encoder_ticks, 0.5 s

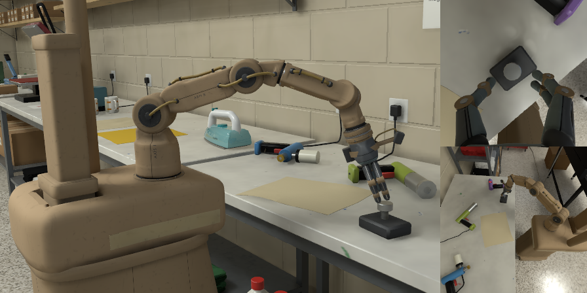R joints 42 62 48 -15 57 75, 435 -335 94, 26 -23 -94, -67 -75 0, 55, tips 0 -36 122, 10 35 123, -10 34 123. Torso joints 535. Camera -464 -1129 445, 51 83 -20, 85 -53 -4
2523,2759,2599,1876,2698,2899,55,0,-36,122,10,35,123,-10,34,123,535

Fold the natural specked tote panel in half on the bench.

2523,2712,2639,1872,2709,2896,56,0,-35,122,10,34,123,-10,34,123,535
